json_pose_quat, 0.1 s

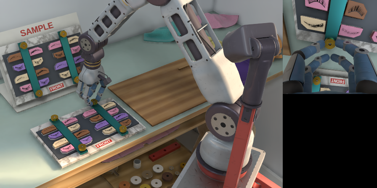R 831 -76 47, 6 -2 -100, 22 98 0, 20, tips 18 -17 147, 18 19 147, -18 9 143, -18 -9 143. Base. Camera 94 1056 1051, 34 -73 -59, -89 -46 5
{"arm": {"position": [0.831, -0.076, 0.047], "rotation": [0.033, 0.111, 0.993, -0.004], "gripper": 0.020, "thumb": [0.018, -0.017, 0.147], "index": [0.018, 0.019, 0.147], "middle": [-0.018, 0.009, 0.143], "ring": [-0.018, -0.009, 0.143]}, "base": [0.000, 0.000, 0.000]}

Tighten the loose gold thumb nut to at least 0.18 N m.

{"arm": {"position": [0.827, -0.084, 0.048], "rotation": [0.031, 0.364, 0.931, -0.013], "gripper": 0.005, "thumb": [0.018, -0.006, 0.142], "index": [0.018, 0.003, 0.141], "middle": [-0.018, 0.005, 0.141], "ring": [-0.018, -0.006, 0.141]}}
